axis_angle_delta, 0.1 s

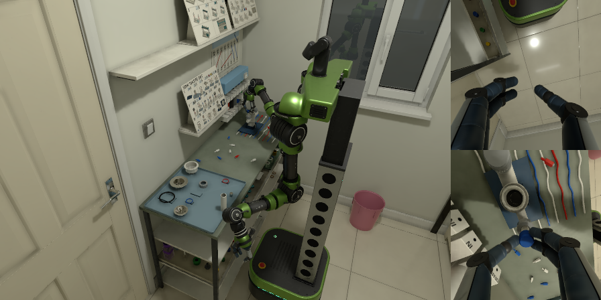R 589 -592 969, -5 3 -100, -96 26 6, 14, tips 0 -17 145, 12 13 146, -12 14 146. L 160 477 765, 0 0 -100, -94 35 0, 26, tips 0 22 146, 12 -21 146, -12 -21 146. Base. Camera -169 1314 1980, 37 -74 -56, -89 -45 0

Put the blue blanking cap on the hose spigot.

right position: 0.0 0.0 -0.6; gripper: 0.0; thumb: 0.0 1.4 -0.5; index: 0.0 -0.9 -0.3; middle: 0.0 -1.2 -0.5
left position: 0.0 0.0 0.0; gripper: 2.6; index: 0.0 0.0 0.0; middle: 0.0 0.0 0.0
base: 0.0 0.0 0.0
